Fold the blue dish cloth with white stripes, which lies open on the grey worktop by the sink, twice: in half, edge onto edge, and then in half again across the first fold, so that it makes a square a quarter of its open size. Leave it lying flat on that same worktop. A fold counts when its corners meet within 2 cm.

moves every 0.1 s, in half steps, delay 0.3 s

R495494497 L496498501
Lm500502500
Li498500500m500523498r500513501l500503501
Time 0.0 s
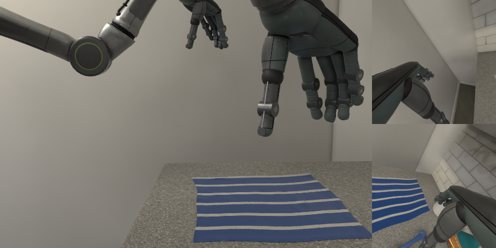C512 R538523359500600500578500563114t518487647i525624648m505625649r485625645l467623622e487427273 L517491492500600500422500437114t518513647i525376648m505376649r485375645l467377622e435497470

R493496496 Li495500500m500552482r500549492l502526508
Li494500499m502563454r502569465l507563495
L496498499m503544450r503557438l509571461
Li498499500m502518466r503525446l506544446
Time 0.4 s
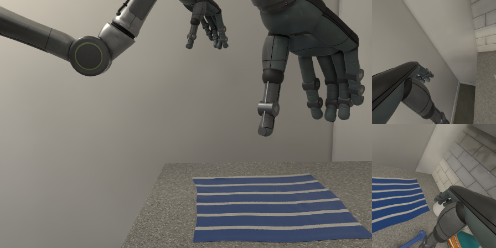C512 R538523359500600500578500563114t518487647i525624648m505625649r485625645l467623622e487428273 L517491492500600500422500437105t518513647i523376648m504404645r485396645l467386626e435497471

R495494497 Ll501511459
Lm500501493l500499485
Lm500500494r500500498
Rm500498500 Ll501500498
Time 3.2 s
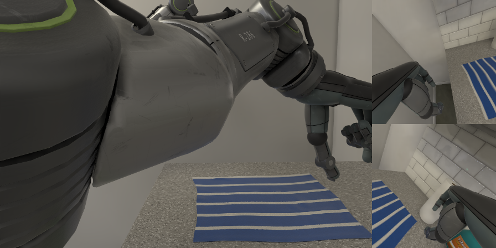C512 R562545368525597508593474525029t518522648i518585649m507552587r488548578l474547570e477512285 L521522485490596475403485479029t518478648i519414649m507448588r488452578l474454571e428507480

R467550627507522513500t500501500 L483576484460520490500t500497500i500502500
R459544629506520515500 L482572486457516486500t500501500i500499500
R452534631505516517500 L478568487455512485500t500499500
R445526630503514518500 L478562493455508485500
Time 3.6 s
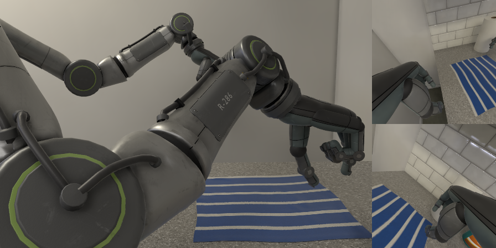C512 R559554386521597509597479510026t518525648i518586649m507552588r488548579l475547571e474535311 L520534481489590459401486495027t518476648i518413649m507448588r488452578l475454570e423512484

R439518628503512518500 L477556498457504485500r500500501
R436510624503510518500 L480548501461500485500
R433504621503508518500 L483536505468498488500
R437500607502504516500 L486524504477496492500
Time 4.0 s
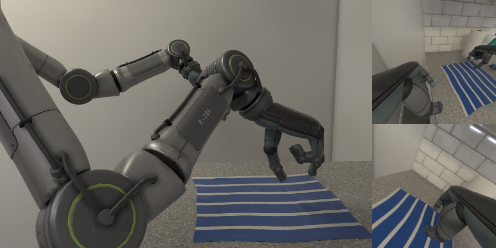C512 R551560406512599511599488501026t518525648i518586649m507552588r488548579l475547571e468547340 L518545479493579439400494504027t518475648i518413649m507448588r488452578l475454570e417518488

R447500588502504514500 L490512503
R461498562501502510500 L494504500493498498500
R476498535
hold
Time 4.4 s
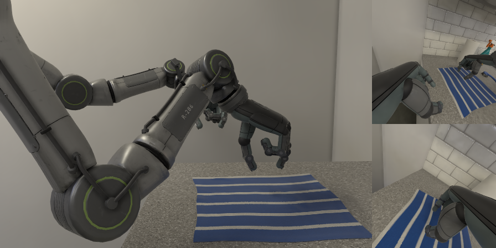C512 R541561425503599512600497497026t518525648i518586649m507552588r488548579l475547571e463550362 L516549479497569428400500503027t518475648i518413649m507448588r488452579l475454571e412522490

hold
hold
hold
L496498501
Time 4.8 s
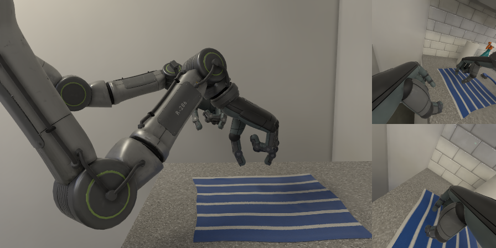C512 R538561429501599512600500497026t518525648i518586649m507552588r488548579l475547571e461550367 L516549479498568427400500503027t518475648i518413649m507448588r488452579l475454571e412522490

R496496499
hold
R496496499
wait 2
R501518502
R503538503
R503556503
R501556504502500499500
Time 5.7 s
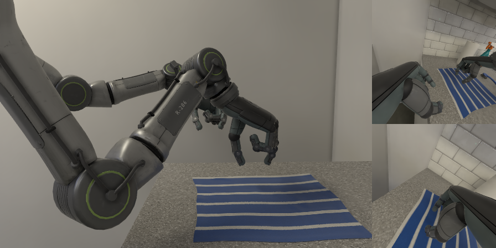C512 R538561429501599512600500497026t518525648i518586649m507552588r488548579l475547571e461550367 L516550479498568427400500503027t518475648i518413649m507448588r488452579l475454571e412522490

R499548502
R498538501
R498528501
R498520501
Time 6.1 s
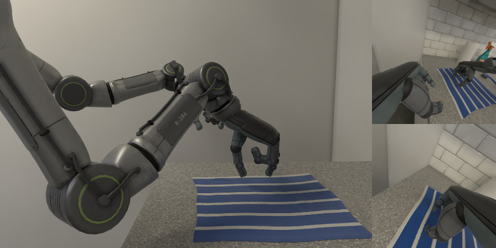C512 R539570429500599512600500497026t518525648i518586649m507552588r488548579l475547571e458552366 L516550479498568427400500503027t518475648i518413649m507448588r488452579l475454571e412522490

R498512501
hold
hold
hold
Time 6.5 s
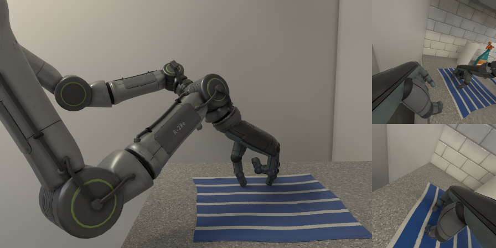C512 R539574430501599512600500497026t518525648i518586649m507552588r488548579l475547571e456552366 L516550479498568427400500503027t518475648i518413649m507448588r488452579l475454571e412522490

Ri499500500
R498502499t500501500i500499500
Rt500504500i500495500
hold
R496502499t500504500i500495500
Rt500504500i500495500
Ri500495500
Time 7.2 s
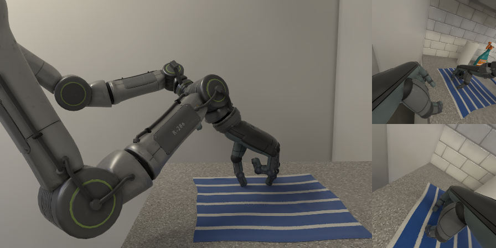C512 R539574430501599513600500497023t518527648i518584649m507552588r488548579l475547571e456552366 L516550479498568427400500503027t518475648i518413649m507448588r488452579l475454571e412522491

Rt500504500i500495500
Ri500495500
Rt499504500i500494500
Rt499504500i500494500
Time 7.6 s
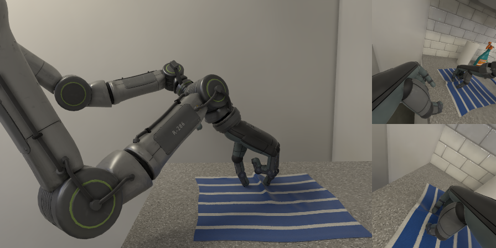C512 R539574430501599513600499497017t518531648i518579649m507552588r488548579l475547571e456553366 L516549479498568427400500503027t518475648i518413649m507448588r488452579l475454571e412522491

Rt499504500i500494500
Rt500504500i501494500
Rt500504500i501494500
Rt500504500i501493500
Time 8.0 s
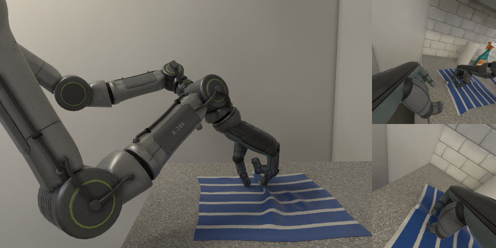C512 R539574430501599513600499497009t518535648i518573650m507552588r488548579l475547571e456553366 L516549479498568427400500503027t518475648i518413649m507448588r488452579l475454571e412522491

Rt500504500i501494500
Rt500505500i501493499
Rt500505500i501493498
Rt500505500
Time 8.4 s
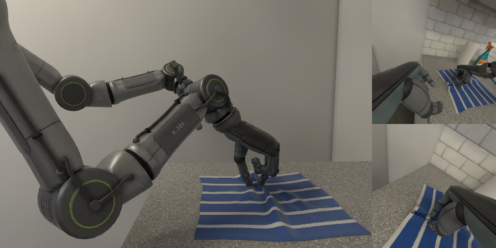C512 R539574430501599513600499497001t518540648i519566650m507552588r488548579l475547571e456553366 L516549479498568427400500503027t518475648i518413649m507448588r488452579l475454571e412522491

Rt499505500
Rt500502499i499500500
Rt501511496i501492497m500500498r500500498l500500499
Rt502520493i503482493m500500496r500500496l500500497
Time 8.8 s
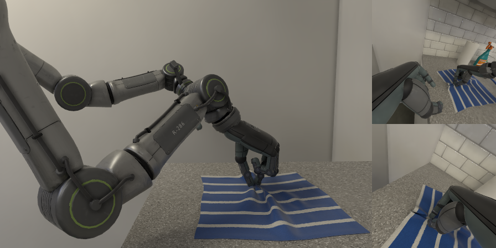C512 R539574430501599513600500497000t518543649i520560649m507552588r488548579l475547571e456552366 L516549479498568427400500503027t518475648i518413649m507448588r488452579l475454571e412522491

Rt502526490i504476489l501500497
Rt502523491i504479490m500500496r500500496l501501497
Rm500500496r500500497l501501497
Rm500500496r500500497
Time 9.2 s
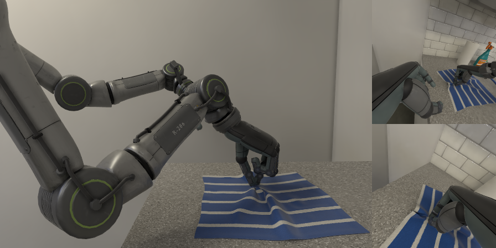C512 R539574430500599513600500497000t518548647i520558648m507552585r488548575l475547568e456552366 L516549479498568427400500503027t518475648i518413649m507448588r488452579l475454571e412522491

Rm500500496r500501497l500500497
Rm500500496r500501497
Rm500500496r500501497l500501497
Rm500501497r500501497l500501497
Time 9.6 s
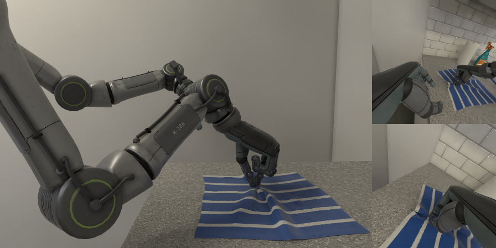C512 R539574430501599513600500497000t517548647i521559649m507552580r488548572l475548565e456553366 L516549479498568427400500503027t518475648i518413649m507448588r488452579l475454571e412522491

hold
R495498503m500502498r499501498l500501499
R488494511500498500500r499502499l500501499
R478490526500494500500
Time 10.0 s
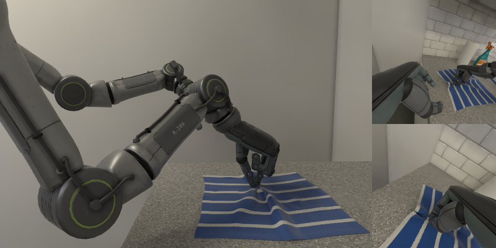C512 R539574430501599513600500497000t517548647i521559649m507553576r489549568l474549561e456553366 L516549479498568427400500503027t518475648i518413649m507448588r488452579l475454571e412522491

R465490547500488500500r500502499
R453490564500482500500
R445494574500480500500i504478490
R445490574500480500500 L500502492
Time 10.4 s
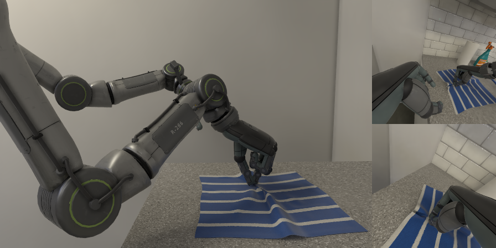C512 R537574433500599513600500499000t517548647i520559649m507554574r488551567l474550560e454553369 L516550479498568427400500503027t518475648i518413649m507448588r488452579l475454571e412522490

R447484568500482500500 L511510479
R460472552500486500500 L519518462
R475462531 L527524452502500499500
R489462513500496500500 L527526452
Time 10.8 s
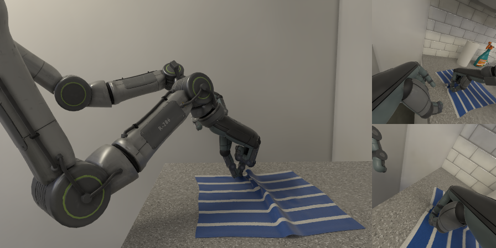C512 R528572445499599512599500510000t517548647i520559649m507554574r488552566l474550560e447553378 L516550478498568427400500503027t518475648i518413649m507448588r488452579l475454571e413522490

R495472503t504519493i504481492m500500499r500501499l500501499 L527524454
Rt502510496i502490496m500501497r500501497l500501498 L519518464
Rt501502499i501499500
Rt501502499i501500500m500499502r500499501l501499501
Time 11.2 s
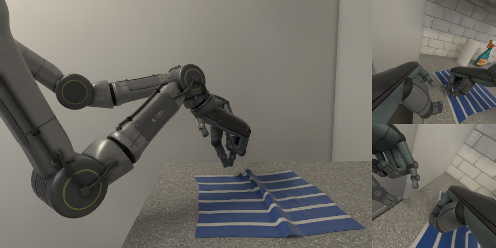C512 R526567448498599512599500514000t517548647i520559649m507554574r488552566l474550560e446552383 L521554470497568427400500503027t518475648i518413649m507448588r488452579l475454571e416520485

Rm500498505r500498504l501498504
Rm500498506r500498505l501498505
Rt501503499m500499505r500499504
Rr500499503l501499503
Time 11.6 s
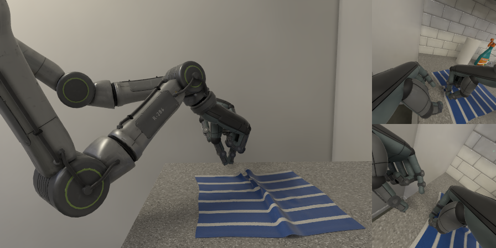C512 R526567448498599512599500514000t517546647i521559649m507553575r488551566l474550560e446552383 L523556468498568427400500503027t518475648i518413649m507448588r488452579l475454571e417519484

Rm500500502
L496496499
Rm500500501 L494494500
hold
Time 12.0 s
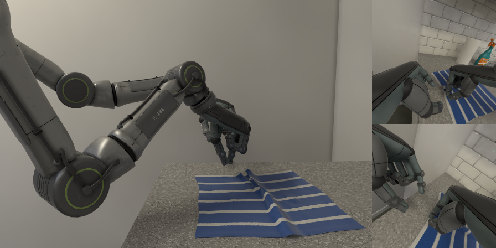C512 R526567448498599512599500514000t517545648i521559649m507552580r488549571l475548565e446552383 L523556468498568427400500503027t518475648i518413649m507448588r488452579l475454571e417519484

L494496500
hold
hold
hold
R496484486t500502499i500502500m500500501r500500501l500500501
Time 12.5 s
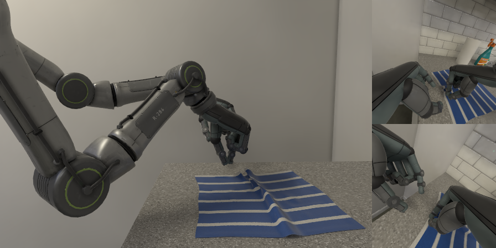C512 R526567448498599512599500514000t517545648i521559649m507552580r488549571l475548565e446552383 L522556468498569427400500503027t518475648i518413649m507448588r488452579l475454571e417520484

R496470470i500504500m500499503r500500502l500500502
R502464452500502500500t501497499i499512502m500499506r499501504l500499505
R511468439500504500500t501500500i499510502m500500507r499501504
R521478430500508500500t500497500i498512501r500500502l501499503
R528484426500510500500t500499501i499506500r500499502
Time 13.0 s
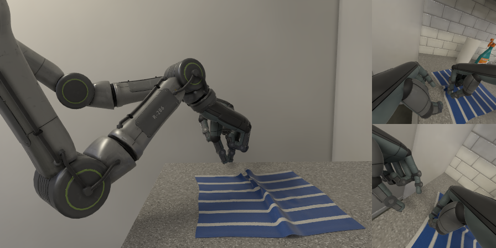C512 R526563445498599512599500514000t517544647i521560649m507551584r488549574l474547567e448552381 L522556468498568427400500503027t518475648i518413649m507448588r488452579l475454571e417520484

R532488425500512500500t500496501i499505499
R534490425500512500500t500499500i499502499l500500501
R534490425500512500500t500496500i499504500r500499501
R532490425500512500500t500499500i499502500
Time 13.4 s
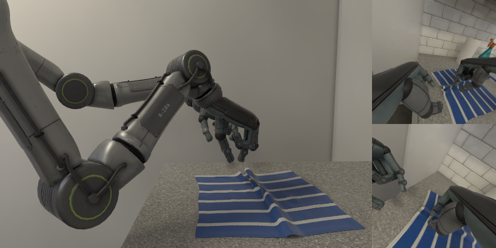C512 R530561433499599513600500509002t517542648i520570650m507552589r488549577l475546570e454552370 L522556468498568427400500503027t518475648i518413649m507448588r488452579l475454571e417520484

R528490433500510500500t500496500i499505500r500499501
R525492444500508500500t501494500i499507500
R515494463498506501500t500491500i499510500
Rt500489500i499511500
